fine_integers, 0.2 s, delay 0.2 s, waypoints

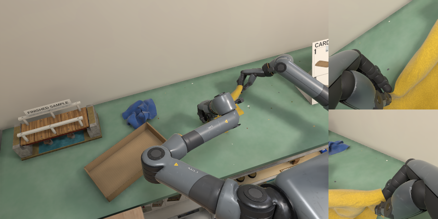R 640 -151 89, -21 58 -79, 94 34 0, 0, tips 15 39 124, 24 48 124, 6 48 125, -13 47 121. L 559 62 75, -8 -1 -100, -99 -14 8, 0, tips 17 -40 122, 24 -55 125, 6 -54 124, -13 -48 121. Camera -50 464 1027, 60 -19 -77, -38 -92 -7
64005,-15082,8907,-14618,-20933,-5046,0,1518,3895,12430,2356,4801,12403,560,4842,12507,-1259,4737,12133,55862,6193,7518,23245,-20209,-839,0,1653,-4049,12241,2418,-5475,12462,560,-5367,12398,-1267,-4833,12132

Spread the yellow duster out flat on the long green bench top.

67329,-14898,6616,-14526,-21503,-4640,0,1886,6067,11605,2272,3690,11970,560,4169,12163,-1262,4778,12131,59351,6534,5073,23110,-20101,-1009,0,1890,-5201,11835,2319,-4494,12070,560,-5064,12276,-1276,-4826,12133
